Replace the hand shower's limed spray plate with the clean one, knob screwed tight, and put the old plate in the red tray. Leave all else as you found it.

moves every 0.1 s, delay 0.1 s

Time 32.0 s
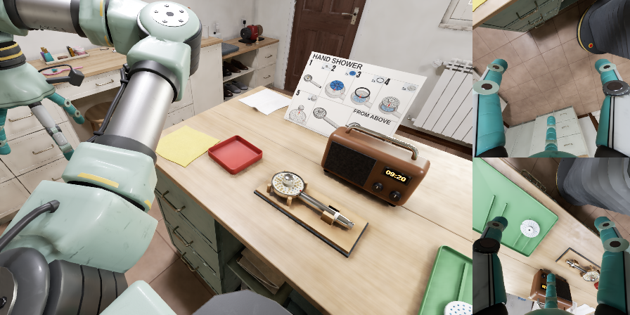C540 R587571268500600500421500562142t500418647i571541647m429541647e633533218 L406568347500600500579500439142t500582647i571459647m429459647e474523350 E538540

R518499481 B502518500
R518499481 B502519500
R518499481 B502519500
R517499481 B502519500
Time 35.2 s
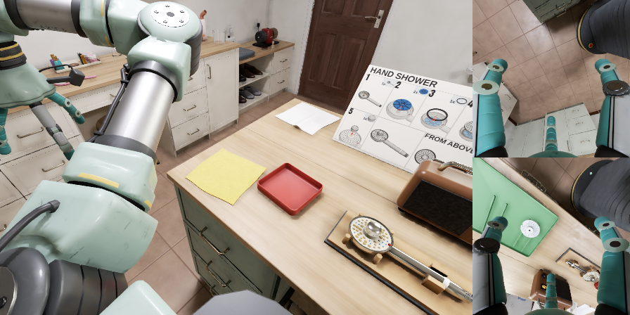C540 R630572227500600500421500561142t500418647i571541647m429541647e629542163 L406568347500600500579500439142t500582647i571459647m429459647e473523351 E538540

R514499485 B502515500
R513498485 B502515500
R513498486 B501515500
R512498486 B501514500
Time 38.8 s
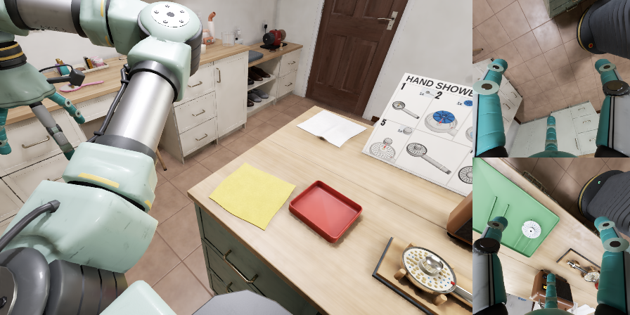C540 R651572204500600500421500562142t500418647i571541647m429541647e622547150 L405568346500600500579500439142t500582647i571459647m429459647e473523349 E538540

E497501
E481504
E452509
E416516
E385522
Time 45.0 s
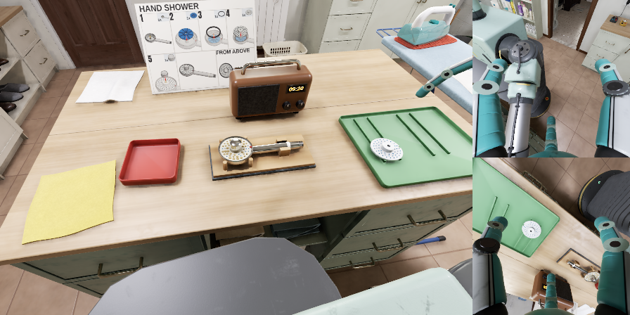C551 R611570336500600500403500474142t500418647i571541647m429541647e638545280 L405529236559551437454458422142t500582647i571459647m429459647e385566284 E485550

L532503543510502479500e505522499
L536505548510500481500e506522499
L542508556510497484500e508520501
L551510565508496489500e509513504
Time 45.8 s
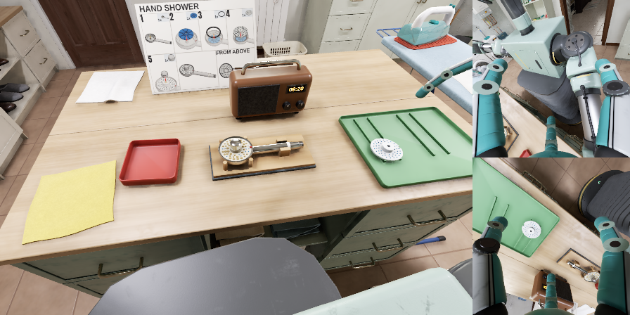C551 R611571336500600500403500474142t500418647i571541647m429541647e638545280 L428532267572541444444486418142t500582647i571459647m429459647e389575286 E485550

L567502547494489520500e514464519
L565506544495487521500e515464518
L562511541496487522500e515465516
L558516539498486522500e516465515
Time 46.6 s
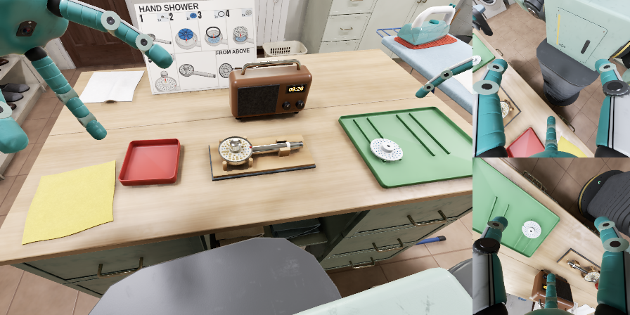C551 R611571336500600500403500474142t500418647i571541647m429541647e637545280 L468539298561566456477461411142t500582647i571459647m429459647e399556296 E485550

L533531533504485521500e515467507
L527532533505485520500e515468506
L522532532506486520500e515470505
L516532531507486519500e514473504
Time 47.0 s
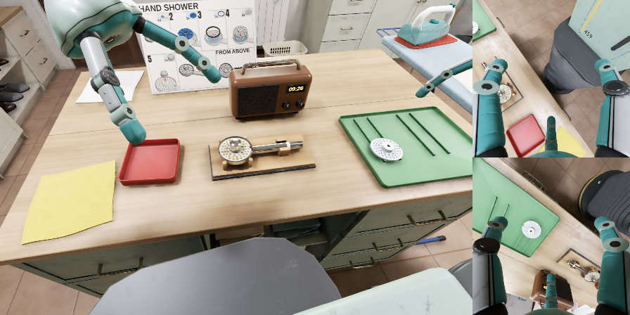C551 R611570336500600500403500474142t500418647i571541647m429541647e637545280 L478549309550580466500461408142t500582647i571459647m429459647e403546298 E485550

L511531530507487518500e515474504
L506530529508489517500e514476503
L502528528509491516500e513477502
L498527527509494515500e512479501
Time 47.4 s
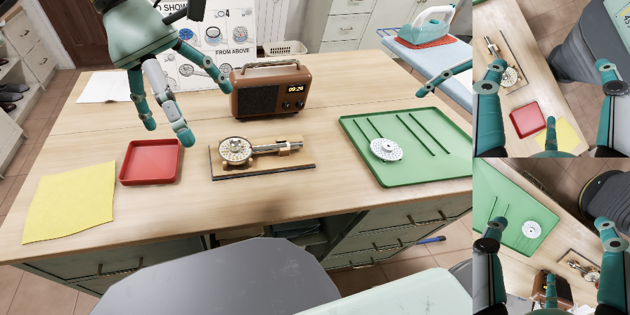C551 R611571336500600500403500474142t500418647i571541647m429541647e637545280 L483559319537590477519469407142t500582647i571459647m429459647e407538299 E485550

L495525525510497514500e512480501
L493525523509501513500e510483500
L491523521509504512500
L489521519509507511500
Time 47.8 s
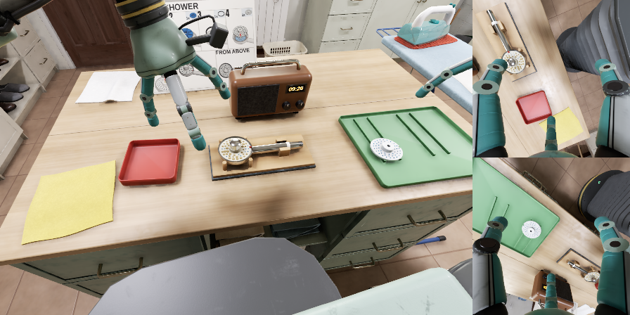C551 R611570336500600500403500474142t500418647i571541647m429541647e637545280 L482568327524596487527481406142t500582647i571459647m429459647e410532300 E485550

L488519517508508510500
L488517515507509509500e507490500
L488515513506509509500
L489513511505509508500
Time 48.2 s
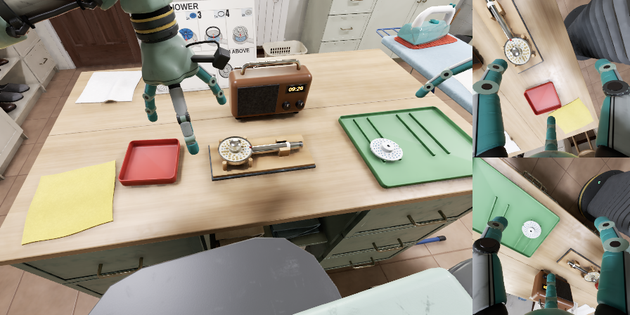C551 R611570336500600500403500474142t500418647i571541647m429541647e637545280 L478574333512599494522491403142t500582647i571459647m429459647e412529300 E485550

L490511509504508507500
L490508508504507506500
L491507507503505505500
L493505505502504504500
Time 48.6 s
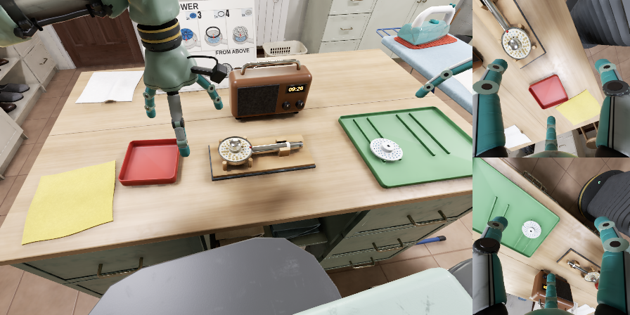C551 R611571336500600500403500474142t500418647i571541647m429541647e637545280 L475579337504600498513497401142t500582647i571459647m429459647e414527300 E485550

L495503503502503503500e504495500
hold
hold
hold
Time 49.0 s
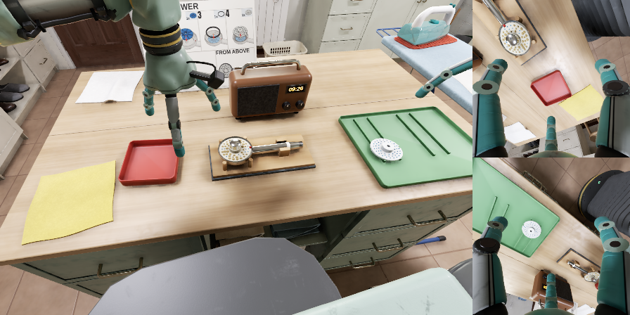C551 R611571336500600500403500474142t500418647i571541647m429541647e637545279 L473580339500600500510500400142t500582647i571459647m429459647e414526299 E485550

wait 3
L498499498
L498498497
hold
hold
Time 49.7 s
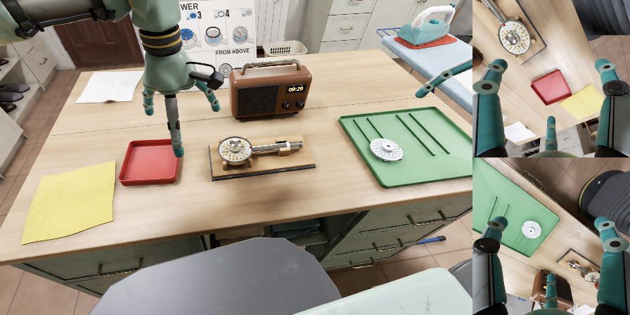C551 R611571336500600500403500474142t500418647i571541647m429541647e637545279 L473580339500600500509500400142t500582647i571459647m429459647e414525299 E485550

hold
R496501499500498500500 L502501500t500498500i498501500m502501500
R491504500500495500500 L505503502t500490500i491505500m509505500
R485507502500493500500 L508506505500501500500t500488500i490506500m510506500
R481509503500491500500 L509508506t500490500i490506500m510506500
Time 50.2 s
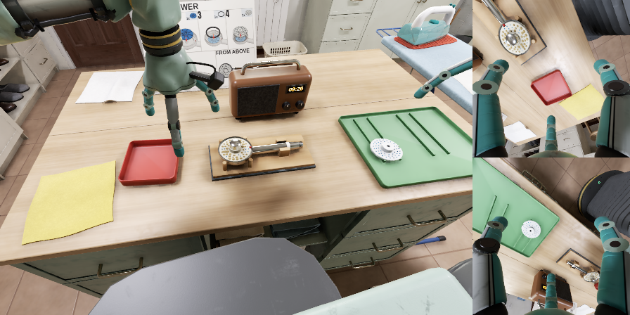C551 R610571336500600500404500473142t500418647i571541647m429541647e637545280 L473580339500600500509500400140t500578647i568461647m432461647e415525300 E485550

R478511504500490500500 L511509507t500493500i491505500m509505500
R476513504500488500500 L512510508500501500500t500494500i490506500m510506500
R474515504501487500500 L513510509t500495500i490506500m510506500
R473516505501487500500 L515511509500502500500t500494500i490505500m510505500
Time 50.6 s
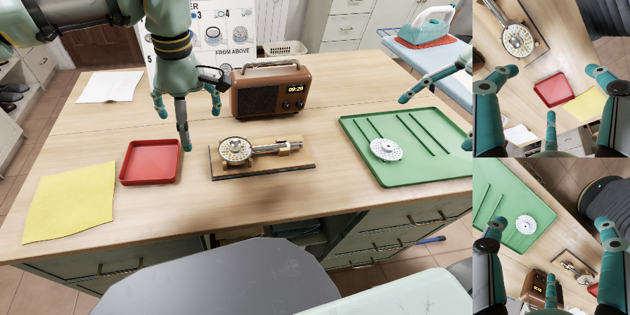C551 R604575337500600499407500463142t500418647i571541647m429541647e636544282 L476583341500600500509500400112t500566647i555468647m445468647e418527301 E485550

R471517505501486501500 L515512510t500493500i490506500m510506500
R470517506500486501500 L516512510t500492500i490506500m510506500
R469518506500485501500 L516513511500501500500t500492500i496502500m504502500
R468518506500485500500 L517513511t500491500i496502500m504502500
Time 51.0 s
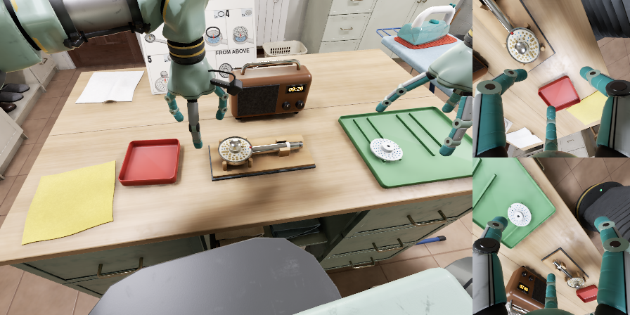C551 R596580339500600500413500450142t500418647i571541647m429541647e635543285 L481587345500600500507500400088t500558647i543475647m457475647e424529304 E485550

R467518506500484500500 L517514512500502500500t500491500
R467518506500484500500 L517514512t500500499i495503499m505503499
R468518506500484500500 L517513511501502499500t500487498i480512495m520512495
R469519506501485501500 L516512511t500496499i495503499m505503499
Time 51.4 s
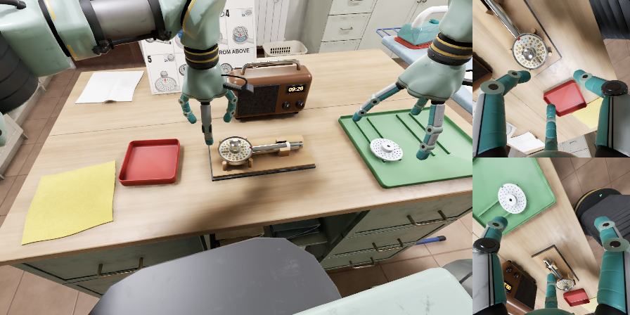C551 R587586342501600499422500437142t500418647i571541647m429541647e632541290 L486592349499600499506499400076t500548647i539477647m461477647e430532306 E485550

R470518505501485501500 L516512510t500498500i505497501m495497501
R470518505501486501500 L515512510501501500500t500503501
R471516505500486500500 L515511510
R472516505500487500500 L515510509
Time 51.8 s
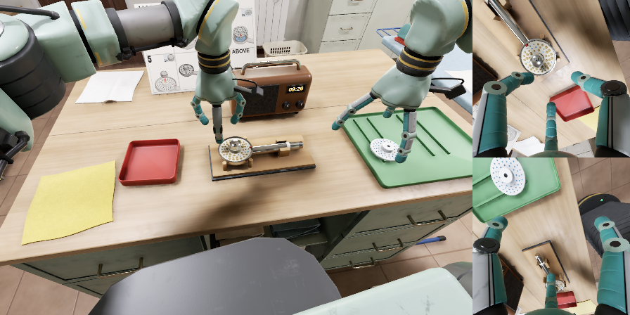C551 R578592344500600500433500425142t500418647i571541647m429541647e629541295 L492596352500600500504500400069t500545646i536479646m464479646e436535308 E485550

R474515505500488500500 L514510509500501500500
R476514504500489500500 L513509507
R479511503501490500500 L511508507500501500500
R482509502500491501500 L509506505
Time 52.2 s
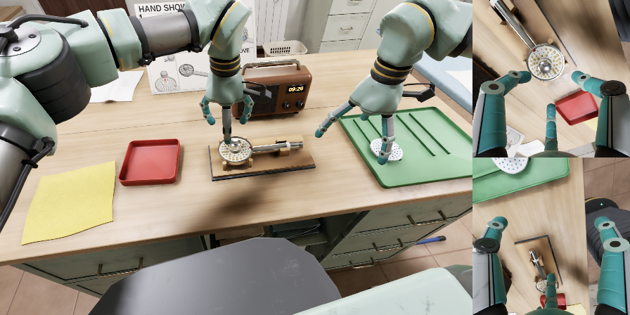C551 R570597346501600500444500417142t500418647i571541647m429541647e624540301 L496599355500600500504500400073t500545647i538478647m461478647e443538309 E485550

R487506501 L505504503501501500500
hold
hold
hold
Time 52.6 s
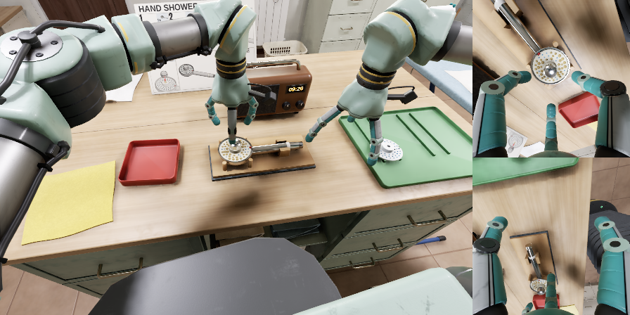C551 R566600346500600499450500413142t500418647i571541647m429541647e622540304 L498601357500600500503500400073t500545647i539478647m461478647e446539309 E485550

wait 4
R499497498
R499496498501500499500
hold
R499497498
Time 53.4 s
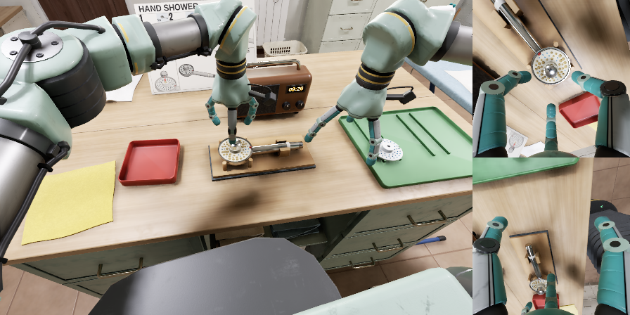C551 R565600346500600500450500413142t500418647i571541647m429541647e622540305 L499601357500600500502500400073t500545647i539478647m461478647e446539309 E485550

hold
hold
L500501499t500496500i496502500m504502500
L500504499t500488500i490506500m510506500
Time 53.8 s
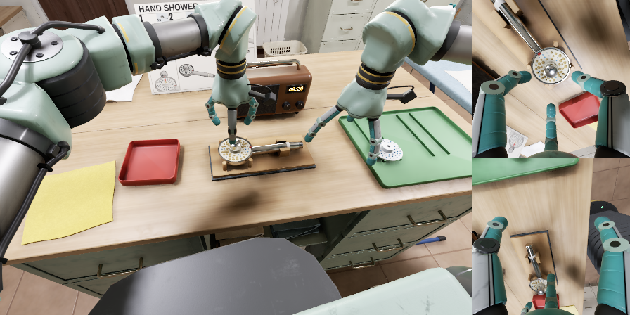C551 R565600346501600500450501413142t500418647i571541647m429541647e622540305 L499601357500600500502500400073t500545647i538478647m462478647e446539309 E485550

L500507498t500488500i490506500m510506500
L500509498t500496499i495503499m505503499
L500510498t500485495i480511493m520511493
L500511498t500495499i495503499m505503499
